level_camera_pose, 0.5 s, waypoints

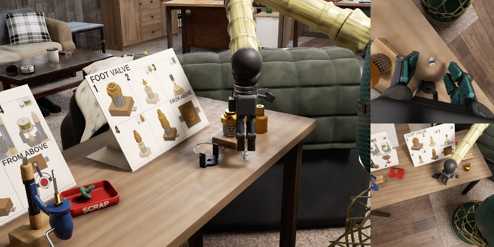R 158 518 1160, 1 100 1, -8 1 -100, 70. Base. Camera 1382, -1 37 93, 100 3 0
R540629540501600501492501400070 B500500500

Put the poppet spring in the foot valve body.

R540631540500600500492500400070
